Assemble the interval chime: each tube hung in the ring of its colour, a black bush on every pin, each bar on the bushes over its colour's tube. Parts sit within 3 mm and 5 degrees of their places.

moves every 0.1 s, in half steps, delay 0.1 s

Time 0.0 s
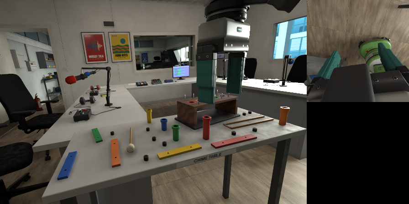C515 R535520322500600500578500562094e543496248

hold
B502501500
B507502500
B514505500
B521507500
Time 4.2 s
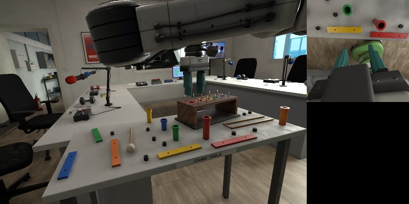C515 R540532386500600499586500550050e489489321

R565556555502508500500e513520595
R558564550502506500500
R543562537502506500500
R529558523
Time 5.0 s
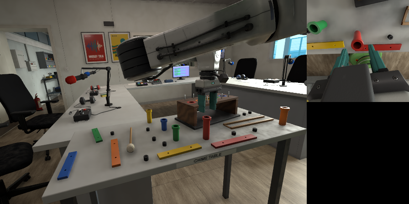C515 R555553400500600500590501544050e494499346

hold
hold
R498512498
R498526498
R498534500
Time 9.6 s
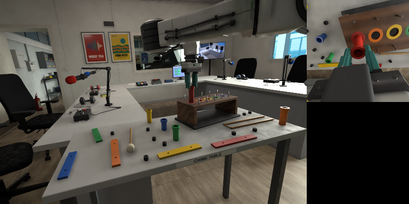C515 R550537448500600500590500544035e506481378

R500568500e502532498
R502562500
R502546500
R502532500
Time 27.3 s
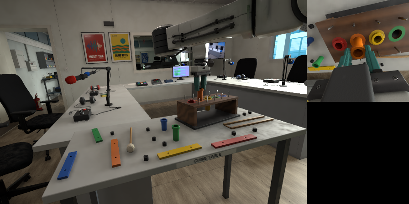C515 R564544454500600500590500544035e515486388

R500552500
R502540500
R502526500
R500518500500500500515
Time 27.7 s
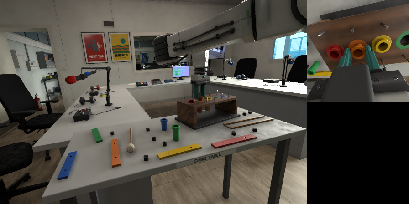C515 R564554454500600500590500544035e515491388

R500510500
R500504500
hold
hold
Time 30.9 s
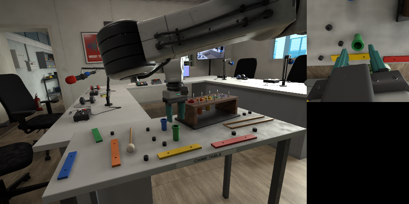C515 R522562401500600500590500544050e490495325

R500534500
R500532500500500500460
R500524500500500500460e502510502
R502516500500500500460e500504500
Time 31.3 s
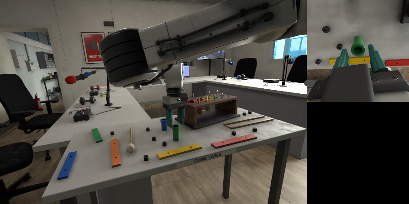C515 R522569401500600500590500544050e491499325

R500508498e500502498
R500502500500500500460e500500498
R500500500500500500464
hold
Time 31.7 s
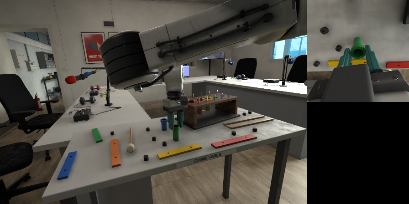C515 R522571401500600499590500544036e491500325

hold
hold
R502478502
R503452504
R510424508
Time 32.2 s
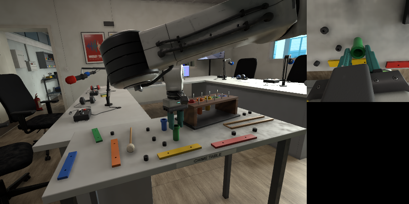C515 R522568401500600500590500544035e490498326

R519406517e490448522
R532402531500500500500e494444546
R542408541e502450565
R554420551e505458574
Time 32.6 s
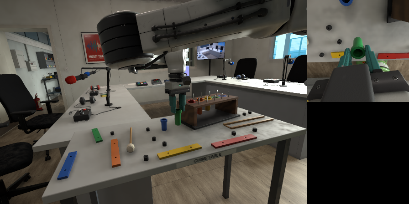C515 R526551405500600500590500544035e489489331

R561430558e514460589
R569442565
R572450570
R574460572
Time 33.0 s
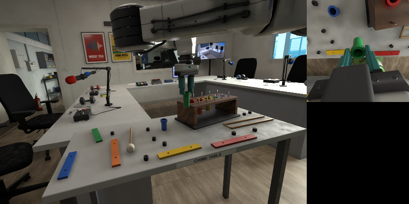C515 R541534419500600500590500544035e494480355

R576468573
R578474573
R579478575
R579482577e565476590
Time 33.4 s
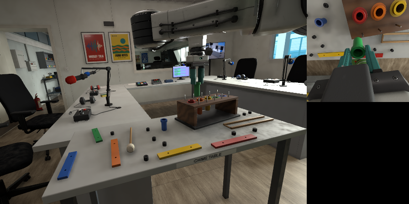C515 R557527435500600499590500544035e505477376

R581486577e568478583
R579492577e573488578
R579502575e576494571
R578514573
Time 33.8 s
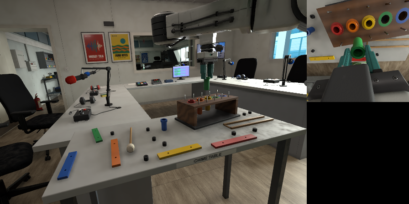C515 R573525450500600499590500544035e517474390

R574524572
R557542557
R537552538
R520546521
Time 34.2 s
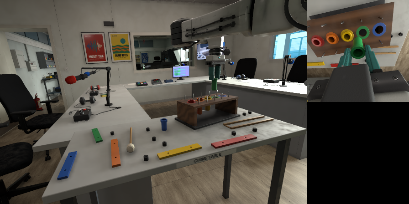C515 R589532466500600499590500544035e536478404

R507534507e507512503
R500516502
hold
hold
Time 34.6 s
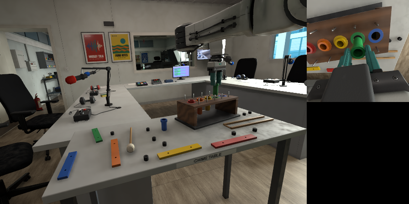C515 R591537468500600500590500544035e537479405

hold
hold
hold
R500506498
R500514498
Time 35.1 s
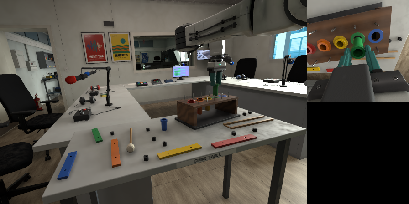C515 R591538468500600500590500544035e537480405

R500520498
R500526498
R500538500
R500548500
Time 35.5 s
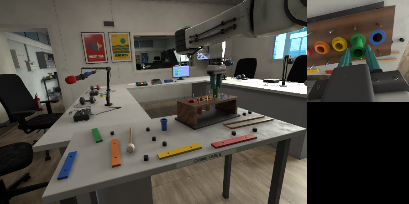C515 R591544467500600500590500544035e537484405

R502548500
R502542500
R500530500e502510500
R500520500500500500515
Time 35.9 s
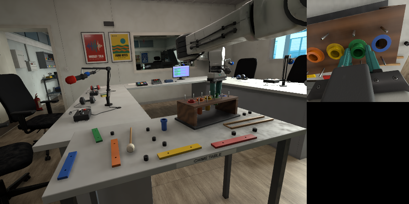C515 R591554467500600500590500544035e537489405

R500510500
R500506498
hold
hold
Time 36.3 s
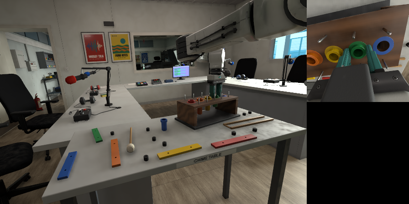C515 R591555467500600500590500544049e537489405

hold
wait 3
R493480495
R478462490
R449458477
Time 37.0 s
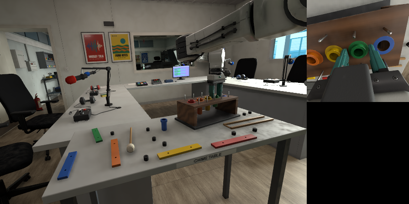C515 R589553467500600500590500544050e535487403

R424464465e431480458
R409476456e423484447
R404488453e421492437
R402498451e427498434
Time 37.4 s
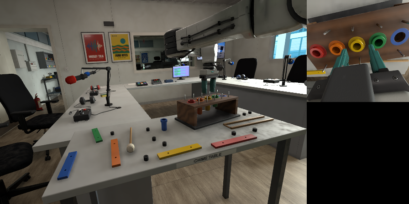C515 R575546460500600500590500544050e523485396

R402500453e432500431
R402504453e438504428
R402508453e444506427
R402510453e450504428
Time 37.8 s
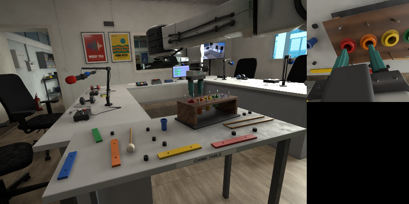C515 R551547448500600500590500544050e505485376

R402514453e454502425
R402518453e460506428
R404522453e467512429
R409530456e471512430
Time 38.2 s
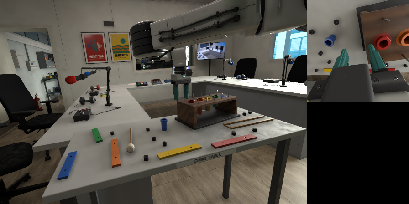C515 R532550439500600500590500544050e498486364

R413538459
R428546464
R449548475
R471542487
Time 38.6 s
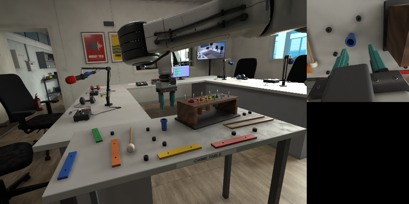C515 R514558430500600500590500544050e493490351

R489530494
R497514496
hold
R500498500
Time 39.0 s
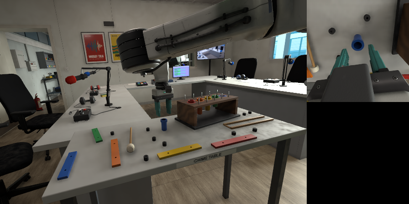C515 R510565428500600500590500544050e493494348

hold
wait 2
R500514500
R500528502e503508504
R500534502
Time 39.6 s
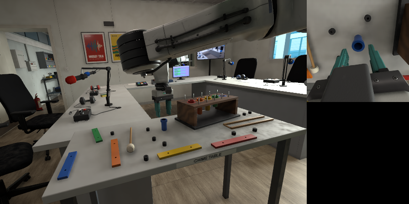C515 R510567428500600500590500544050e493495348

R502532500500500500460
R502526500500500500460
R500518500500500500460
R500508500500500500460
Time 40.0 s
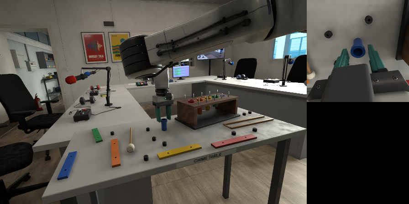C515 R510573428500600500590500544043e494498349

R500502500500500500461
hold
hold
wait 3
R502480500
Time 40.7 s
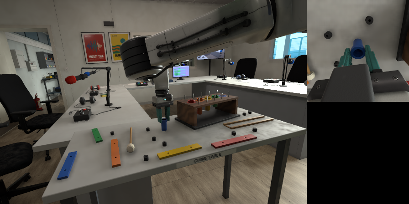C515 R510574428500600499590500544035e495498349

R506456501
R514430508
R525414514e494448511
R542410519500500500500
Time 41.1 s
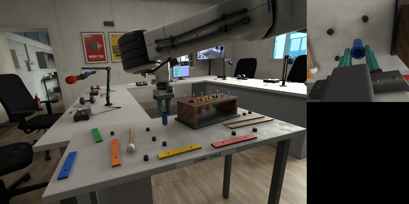C515 R513560430500600500590500544035e493491351

R555414524
R567426532
R574436537
R583448540e526466562
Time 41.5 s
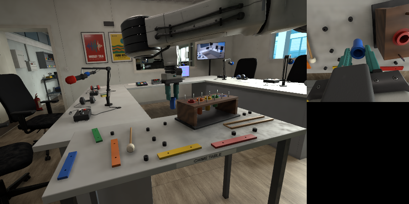C515 R527544437500600500590500544035e496483360

R587454541
R589462541
R589468543
R591474544e548484571
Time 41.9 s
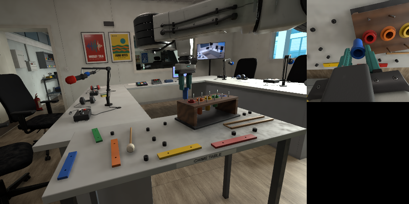C515 R546535446500600500590500544035e504478375

R594478546e553482570
R594482546e560490570
R596484545e563496566
R596488545e566492561
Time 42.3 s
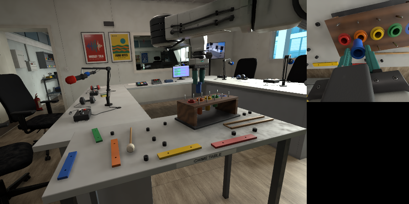C515 R566531456500600499590500544035e517476390

R594490546e572490560
R594494546
R596498545
R593510544
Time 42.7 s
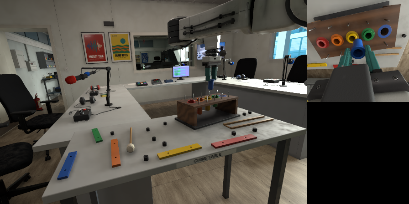C515 R587530466500600499590500544035e534475403

R589518541e583504542
R571532532
R549540524
R525540514
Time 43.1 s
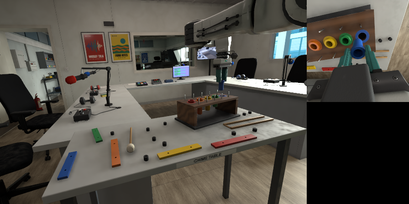C515 R603536473500600499590500544035e549478411

R511528506
R502514502
hold
hold
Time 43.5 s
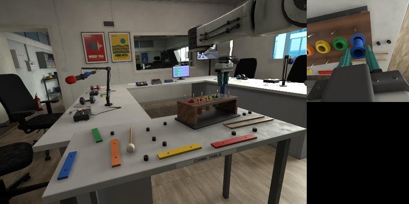C515 R604540474500600500590500544035e551480411

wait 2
R500504498
R502512498
R502518498
R500522500
R500532500
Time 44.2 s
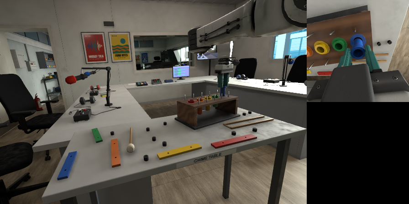C515 R604543474500600500590500544035e551482411

R500542500
R500540500
R500534500
R502526500e504508501
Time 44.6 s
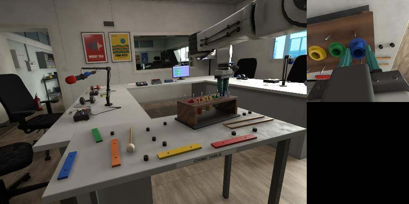C515 R604551474500600500590500544035e551487411

R500518500500500500516
R500508500
R500504500
hold
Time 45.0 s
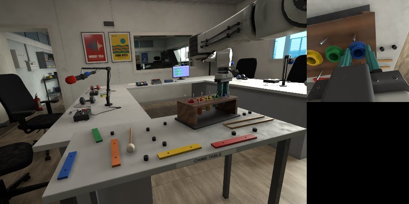C515 R604555474500600500590500544041e552488411

hold
hold
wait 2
R502480498
R508460499
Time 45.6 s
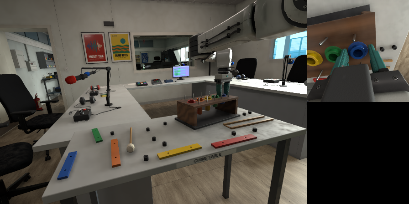C515 R604555474500600500590500544051e552487411

R526448499
R548452495500500500482
R570474493
R586498494e564492517
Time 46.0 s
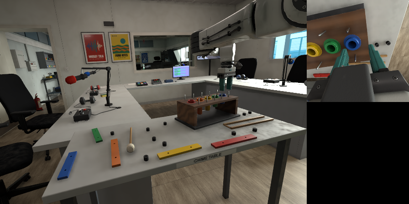C515 R612545474500600500590500544051e557483413

R595522495
R592536493
R588552492
R580560493
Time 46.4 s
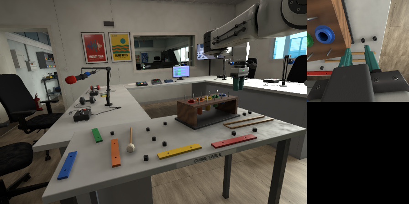C515 R631551472500600500590500544033e574487416

R568572496
R554576496
R536574497
R520564498
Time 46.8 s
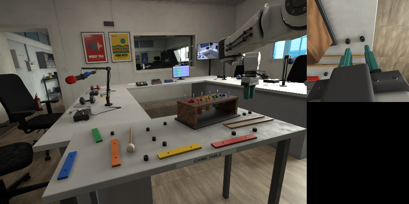C515 R645566472500600499590500545033e588495414

R508546499
R502528500
R500512500
hold
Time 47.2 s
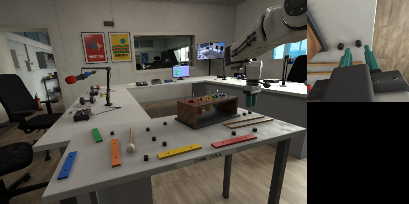C515 R647575471500600500590500545033e591499413

R500500500
hold
hold
R502508498
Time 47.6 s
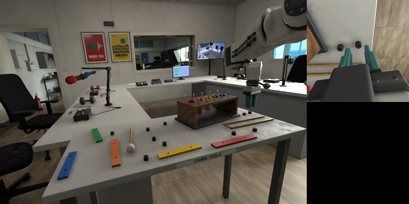C515 R647576472500600500590500544033e591499413

R502518500e510502498
R502528500
R500532502
R500532500
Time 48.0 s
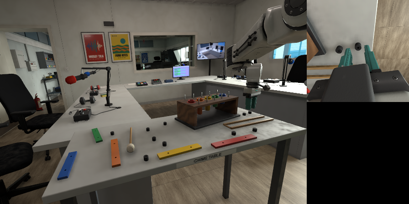C515 R647580471500600500590500544033e593502412

R500524500500500500468
R502516500
R500510500
R500504500
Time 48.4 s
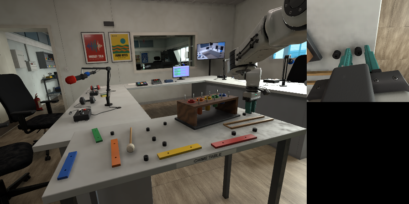C515 R647585471500600500590500544029e595504411

hold
R500500500
hold
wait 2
R498478500
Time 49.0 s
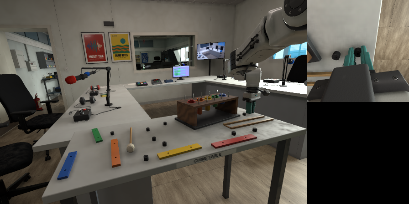C515 R647585472500600500590500544017e596504411

R492454501
R479428506
R465414508
R450410513e440446515
